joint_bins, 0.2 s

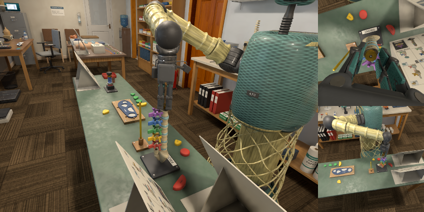R joints 124 35 64 106 116 79 -76, 700 -94 1038, 0 0 -100, 68 73 0, 34. Torso joints 557. Base. Camera 1103 365 1316, -57 -70 -44, -78 62 3

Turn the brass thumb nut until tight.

133 126 122 129 131 124 171 40 128 128 128 128
